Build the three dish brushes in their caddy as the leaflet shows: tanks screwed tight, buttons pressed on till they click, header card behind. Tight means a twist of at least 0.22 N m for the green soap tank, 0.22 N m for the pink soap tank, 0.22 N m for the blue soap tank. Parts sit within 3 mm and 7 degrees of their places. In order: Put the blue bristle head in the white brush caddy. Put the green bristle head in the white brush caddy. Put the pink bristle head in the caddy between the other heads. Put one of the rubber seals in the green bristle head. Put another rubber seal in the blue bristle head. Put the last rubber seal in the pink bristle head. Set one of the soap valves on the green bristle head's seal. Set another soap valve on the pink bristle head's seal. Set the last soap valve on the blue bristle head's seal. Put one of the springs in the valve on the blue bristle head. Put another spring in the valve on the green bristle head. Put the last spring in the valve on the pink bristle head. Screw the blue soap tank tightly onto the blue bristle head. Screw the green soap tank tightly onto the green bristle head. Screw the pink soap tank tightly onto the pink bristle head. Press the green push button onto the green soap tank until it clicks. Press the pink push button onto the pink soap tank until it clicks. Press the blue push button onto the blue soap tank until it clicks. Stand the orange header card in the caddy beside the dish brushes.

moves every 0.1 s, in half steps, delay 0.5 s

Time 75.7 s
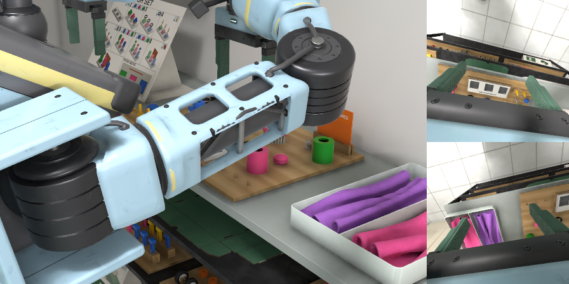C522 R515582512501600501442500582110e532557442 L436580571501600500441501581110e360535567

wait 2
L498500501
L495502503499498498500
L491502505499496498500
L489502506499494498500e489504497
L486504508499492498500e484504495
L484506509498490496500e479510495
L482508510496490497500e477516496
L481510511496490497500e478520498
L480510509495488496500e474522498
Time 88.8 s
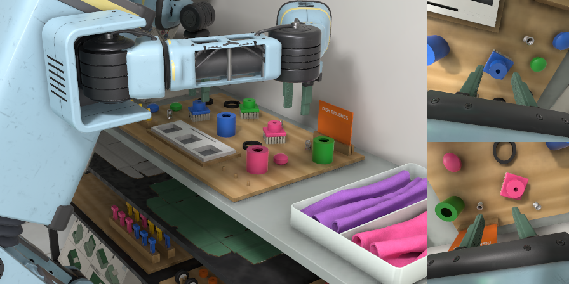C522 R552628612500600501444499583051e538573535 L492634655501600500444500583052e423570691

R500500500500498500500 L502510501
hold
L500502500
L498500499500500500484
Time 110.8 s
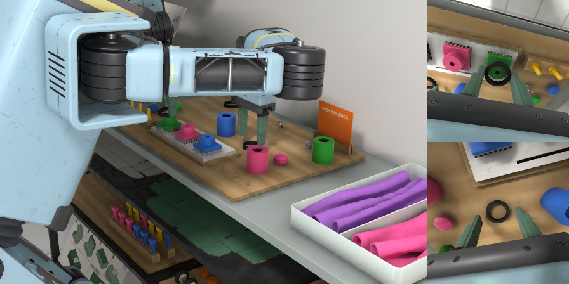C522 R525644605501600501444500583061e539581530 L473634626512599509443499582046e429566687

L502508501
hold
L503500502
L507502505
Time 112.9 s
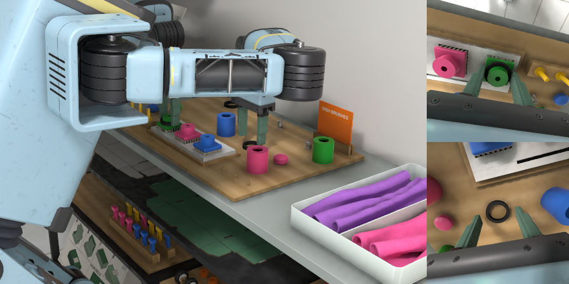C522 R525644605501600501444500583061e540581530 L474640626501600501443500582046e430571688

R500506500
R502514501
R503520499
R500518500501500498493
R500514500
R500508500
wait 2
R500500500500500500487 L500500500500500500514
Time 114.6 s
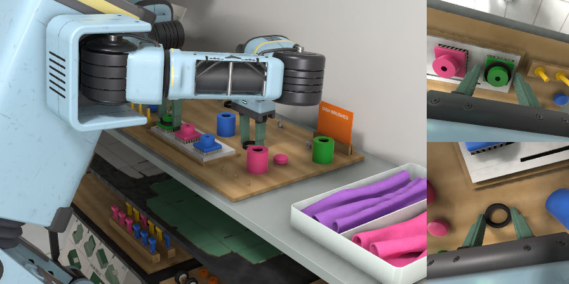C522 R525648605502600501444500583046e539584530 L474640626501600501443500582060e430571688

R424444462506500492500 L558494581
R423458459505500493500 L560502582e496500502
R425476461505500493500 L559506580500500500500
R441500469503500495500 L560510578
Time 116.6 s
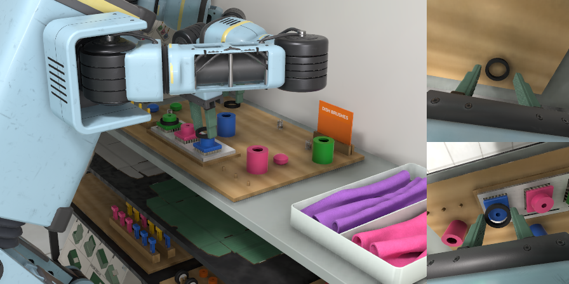C522 R498634591512599508444500583046e540576527 L515643681501600500444500583060e438577682

R502502501
R505500503
R507502505
R503502502498500506500
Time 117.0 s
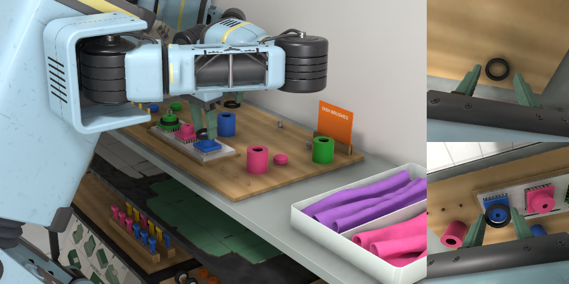C522 R498636591512599508444500583046e540577527 L515643681501600500444500583060e438577682

R500504500496500509500
R500508500491500513500
R500510500490500515500
R499510502493500510500
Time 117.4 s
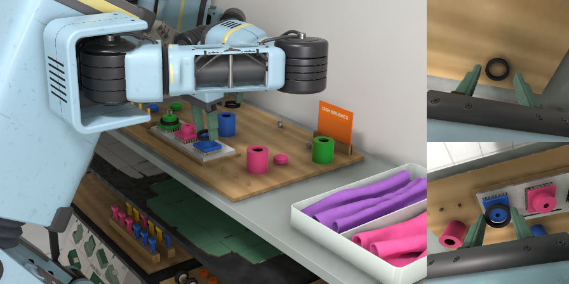C522 R499636592512599508444500583046e540577527 L515643681501600500444500583060e438577682

R498512499497500505500
R497512498
R500510500
R500508500
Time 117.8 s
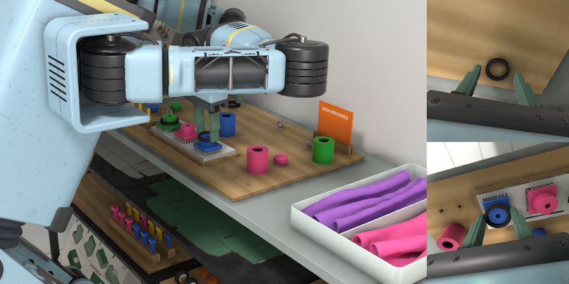C522 R499638592502600503444499583046e540579527 L515643681501600500444500583060e438577682

hold
R500502500
hold
hold
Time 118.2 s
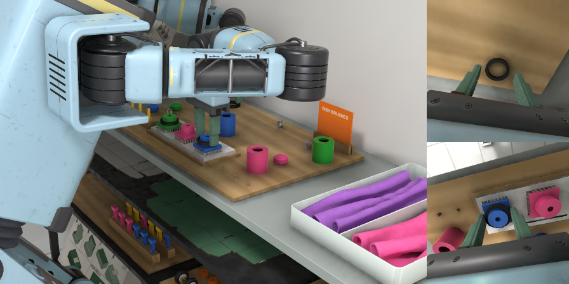C522 R499640592500600501444499583046e540580527 L515643681501600500444500583060e438577682

L500508500
L503514499498500499500
L503518499
L500516500498500499493
L500512500
L500508500
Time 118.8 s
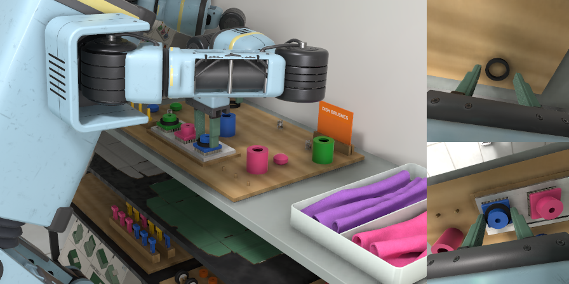C522 R499641592500600501444499583046e540581527 L515643681501600500444500583060e438577682

hold
hold
R500502500500500500515 L500500500500500500488
hold
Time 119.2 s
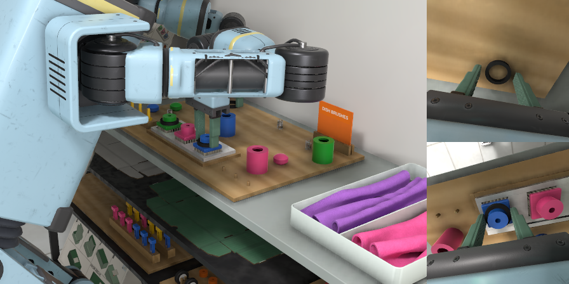C522 R499641592500600501444499583046e540581527 L515647681502600499444502583053e438580682

hold
hold
R502496501 L498498499500500500495
R507476500 L495488487
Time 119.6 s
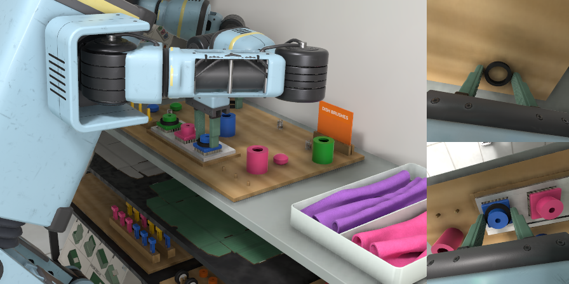C522 R499641592500600501444499583046e540581527 L515648681502600499444502583047e438580682

R518456502500500500470 L489476470501500498500
R550452508 L477470445502500497500
R582462515 L470470424502500497500
R601478519e503482478 L467472414502500497500e482474512
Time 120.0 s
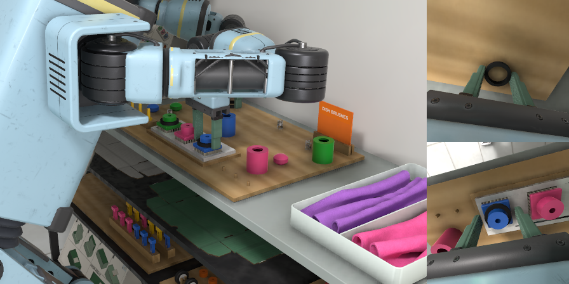C522 R499641592500600501444499583061e540581527 L515648681502600499444502583046e438580682

R607492520e502488487 L465474410501500498500e492472504
R607504520498500499500 L464476412501498498500e497474501
R608512519 L465476410502500497500
R608520519 L464478407502500497500
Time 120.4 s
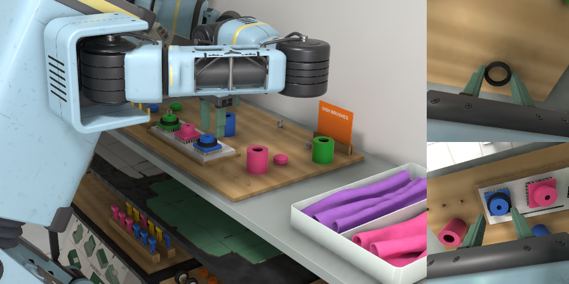C522 R506632593500600501444499583032e541576523 L511643672503600501444501583046e434576685

R606524519 L464480407502500497500
R598528516 L465482410502500497500
R589532515 L464484412e528482478
R564532513 L463484409502500497500e530476474
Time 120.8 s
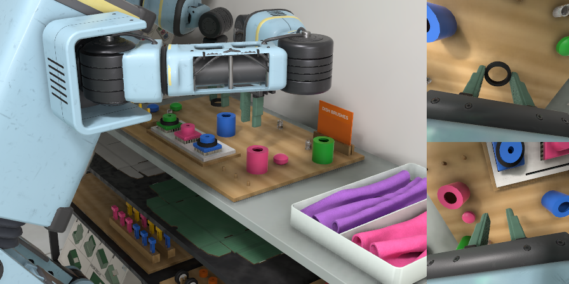C522 R530631597500600500444500583031e541575521 L504637653506600503443501582046e432570686

R538528509 L463486409502500497500e537484467
R517514504e498504506 L465490413502500497500e540486467
L467500424501500498500e537494464
R502494504 L482506449
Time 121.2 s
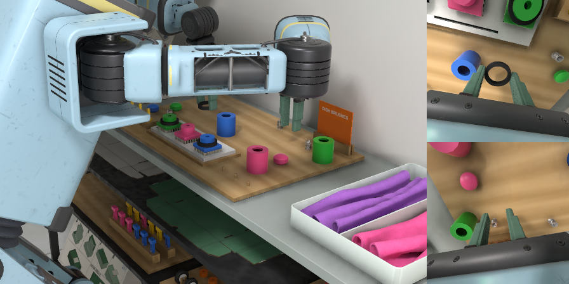C522 R552636601500600500444500583031e541578525 L495633633508600505444500583046e437567682

L489524473501500498500
L497516491
hold
R498500499 L500500500
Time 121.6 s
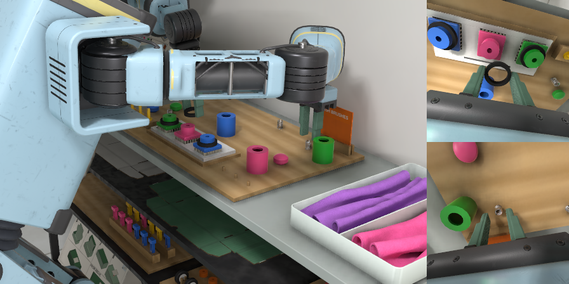C522 R560640602500600500444500583031e540579528 L487631614511599508443500582046e445563675

hold
hold
L500504500499500502500
L499510502
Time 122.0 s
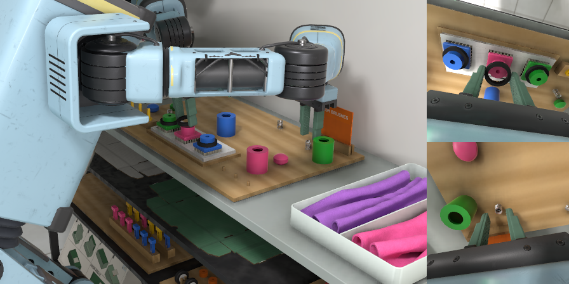C522 R560641602501600500444500583031e540580528 L485634608512599509443500582046e447565673

L499512502
hold
L502502501
L503502502
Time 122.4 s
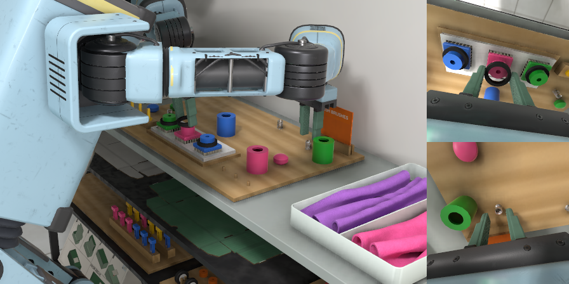C522 R560641602501600500444500583031e540580528 L485634608512599509443500582046e447565673

L507502505499500502500
L505502503497500505500
L502504501494500508500
L500508500492500512500
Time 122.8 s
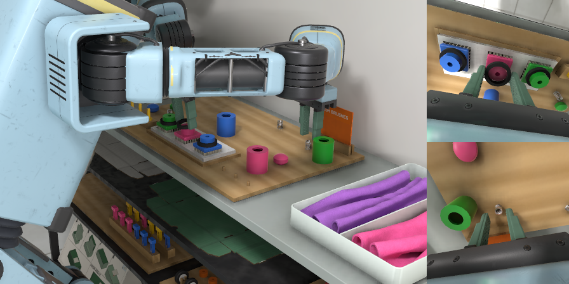C522 R560641602501600500444500583031e540580528 L485636609511599508443500582046e447566673

L498510499491500513500
L498512499492500512500
L498512499
L498512499499500502500
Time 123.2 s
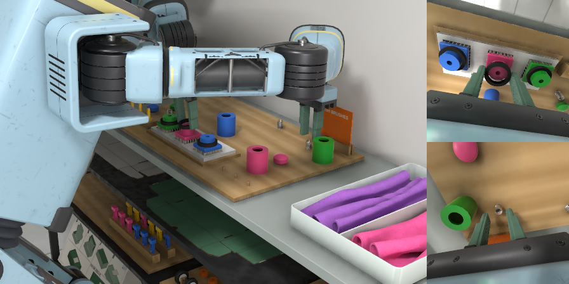C522 R559641602501600500444500583031e540580528 L486636609509599506443500582046e447568673

L498510499
L500508500
L500506500
hold
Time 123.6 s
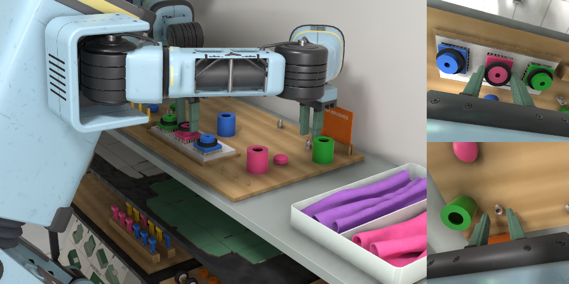C522 R560641602501600500444500583031e540580528 L486638609500600500443500582046e447571674

hold
L500502500499500502515
hold
L500500500500500500500
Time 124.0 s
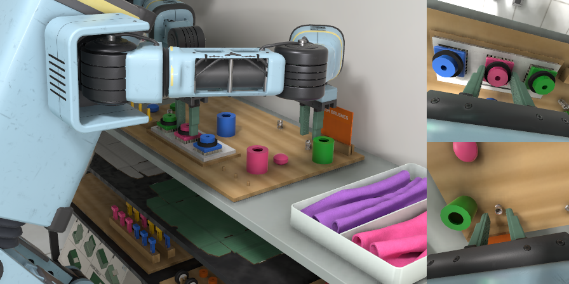C522 R560641602501600500444500583031e540580528 L486640609500600500443500582046e447572674

hold
L500496500
L499478502
L495456507500500500465
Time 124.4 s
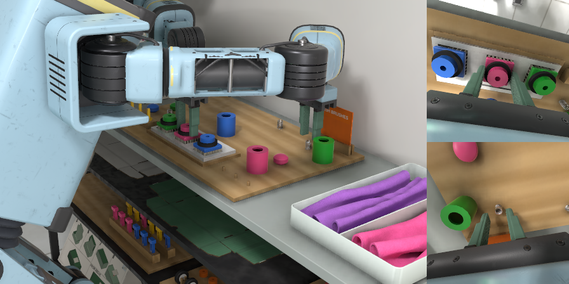C522 R560641602501600500444500583031e540580528 L486641609499600500443500582057e447572674

L484438523e474458521
L471428543
L454446560
L442468574
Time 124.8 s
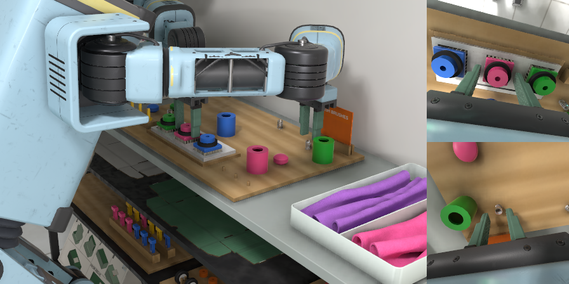C522 R560641602501600500444500583031e540580528 L486640609500600500443500582061e446571674

L437490581500502500500
L439504582e402502554
L437514581
L438520579
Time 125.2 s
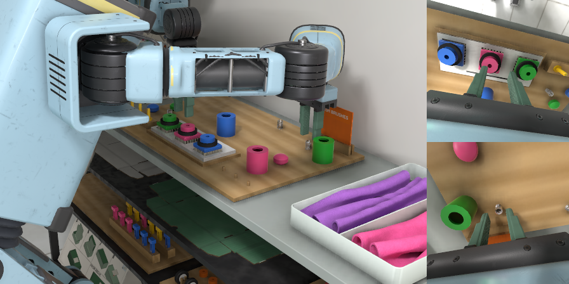C522 R560641602501600501444500583031e540580528 L481626615500600500444500583026e437563682

L441528576
L449530567
L464530546
L479528524502500501500
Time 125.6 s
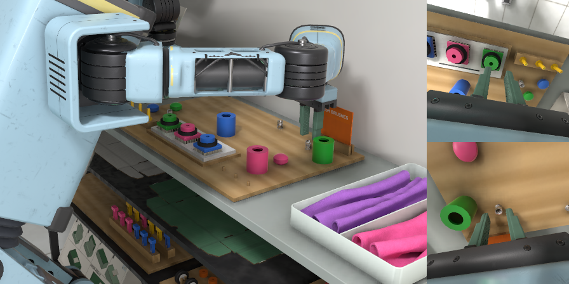C522 R559641602501600500444500583031e540580528 L467625633501600500444501583026e415564694

L493516510
hold
hold
L500500500
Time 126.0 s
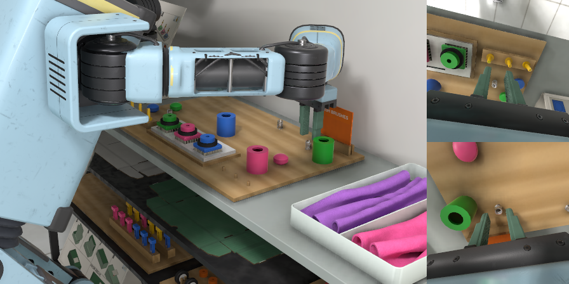C522 R559641602501600500444500583031e540580528 L455631648500600499444501583026e396569699

L500502500
L500514500
L498524499e503506499
L498530499499500497500e501510498
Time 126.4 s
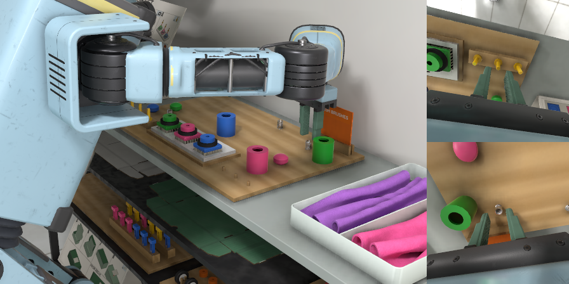C522 R560641602501600500444500583031e540580528 L454634650500600500444500583026e394571699

L498532499499500497489e500510500
L498526499e499512502
L500512500
L502506501
hold
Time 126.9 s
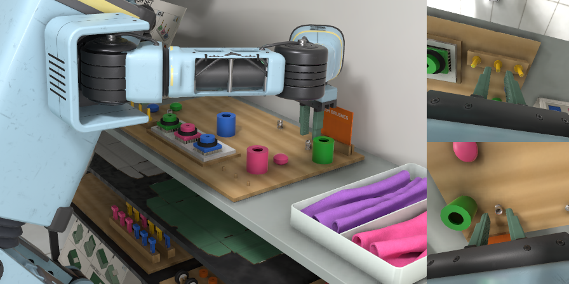C522 R560640602501600500444500583031e540579528 L454637650500600500444500583026e395572699

L500500500
L500500500500500500485
hold
hold
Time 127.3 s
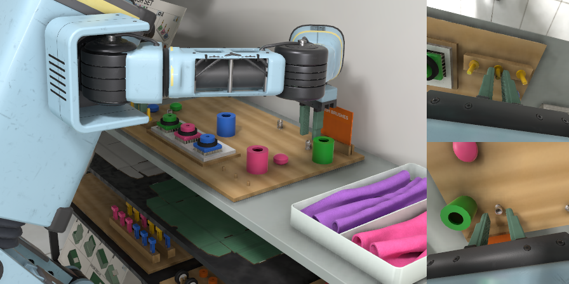C522 R560640602501600500444500583031e540580528 L454642650501600500444501583015e395574699

hold
L500496500
L500474500
L502448497
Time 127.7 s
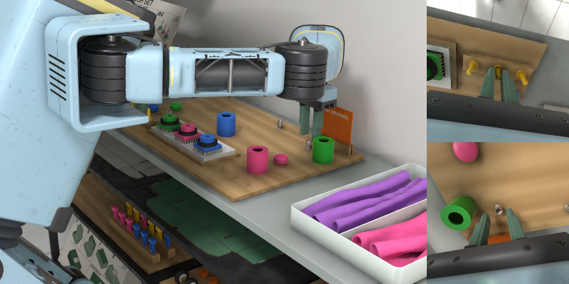C522 R560641602501600500444500583031e540580528 L454642650501600500444501583007e395574699

L519430479
L537426457
L556442439e594458477
L567466427502500501500e610466467
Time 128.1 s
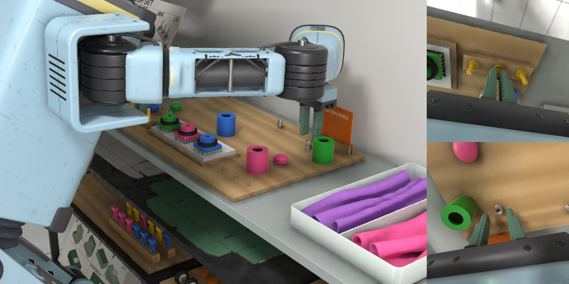C522 R560641602501600500444500583031e540580528 L454640650501600500444501583007e394573699

L570488422e613482459
L563508429e597496458
L542524453
L519530476
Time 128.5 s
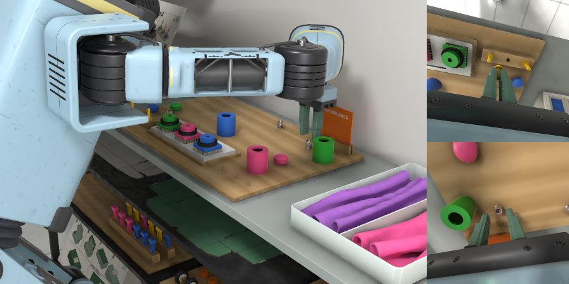C522 R559640602501600500444500583031e540580528 L461625642501600500444500583007e406565697

L506522492
hold
hold
hold
